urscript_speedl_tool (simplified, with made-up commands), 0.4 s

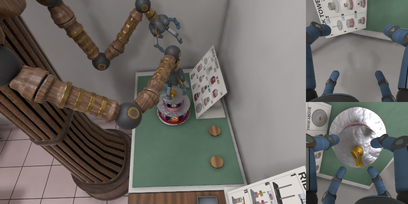R 36 956 805, 0 100 0, -92 0 38, 99, tips 0 -66 179, 54 0 179, 0 53 179, -55 0 179. L 34 781 1076, 48 87 12, -60 43 -68, 153, tips 0 87 179, 86 0 179, 0 -86 179, -86 0 179. Base. Camera 1195, -7 79 60, 100 9 0

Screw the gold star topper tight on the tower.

right: speedl(in_tool([0.000, 0.000, -0.001, 0.01, 0.01, -1.22]), a=5)
right: rq_move(157)
right: set_thumb([0.000, 0.022, -0.005])
right: set_index([-0.025, 0.000, -0.008])
right: set_middle([0.000, -0.023, -0.008])
right: set_ring([0.024, 0.000, -0.007])
left: speedl(in_tool([0.000, 0.001, -0.001, 0.00, 0.00, 0.00]), a=5)
left: rq_move(54)
left: set_thumb([0.000, 0.000, 0.000])
left: set_index([0.000, 0.000, 0.000])
left: set_middle([0.000, 0.000, 0.000])
left: set_ring([0.000, 0.000, 0.000])
set_base([0.000, 0.000, 0.000])
